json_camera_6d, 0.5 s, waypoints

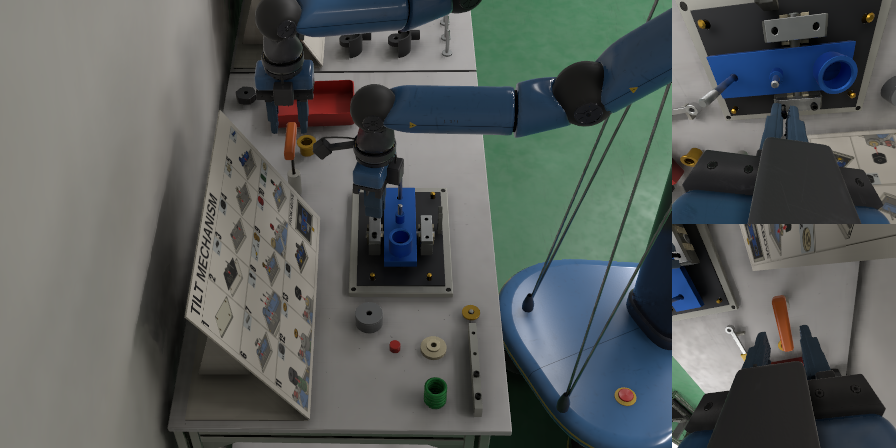R -82 -176 1683, 4 68 73, -100 0 5, 40. L 68 -30 1659, 4 67 74, -31 71 -63, 9. Base. Camera 1286, -4 -67 -74
{"right": {"position": [-0.082, -0.176, 1.683], "rotation": [-0.032, 0.736, -0.677, -0.999, 0.002, 0.050], "gripper": 0.040}, "left": {"position": [0.068, -0.030, 1.659], "rotation": [0.950, 0.204, -0.236, -0.310, 0.710, -0.633], "gripper": 0.009}, "base": [0.000, 0.000, 0.000]}

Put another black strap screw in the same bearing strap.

{"right": {"position": [-0.082, -0.176, 1.683], "rotation": [-0.032, 0.735, -0.677, -0.999, 0.002, 0.050], "gripper": 0.040}, "left": {"position": [0.070, -0.023, 1.666], "rotation": [0.950, 0.204, -0.237, -0.310, 0.710, -0.633], "gripper": 0.000}, "base": [0.000, 0.000, 0.000]}
